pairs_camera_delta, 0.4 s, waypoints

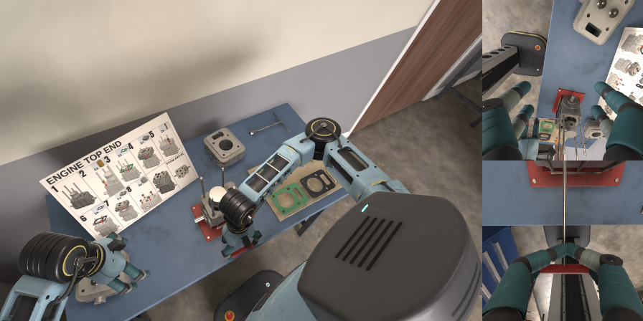R -7 252 760, 1 64 77, 87 -38 31, 0, tips 19 1 125, 19 9 128, -19 44 131, -19 -40 131. L -265 239 590, 9 41 91, -68 -63 36, 82, tips 19 49 131, 19 -49 131, -19 -49 131, -19 49 131. Base. Camera 923, 6 -54 -84

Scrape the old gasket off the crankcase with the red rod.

R: position x=+28 y=-10 z=+12 rotation rx=-1.1 ry=+0.8 rz=-0.3 thumb thumb_x=+0 thumb_y=+27 thumb_z=-22 index index_x=+0 index_y=-43 index_z=-44 middle middle_x=+0 middle_y=-68 middle_z=-37 ring ring_x=+0 ring_y=+64 ring_z=-38 | L: position x=-1 y=+0 z=+1 rotation rx=-0.1 ry=-0.1 rz=+0.0 grip=+1 thumb thumb_x=+0 thumb_y=+0 thumb_z=+0 index index_x=+0 index_y=+0 index_z=+0 middle middle_x=+0 middle_y=+0 middle_z=+0 ring ring_x=+0 ring_y=+0 ring_z=+0 | base forward=+0 left=+0 turn_left=+0.0
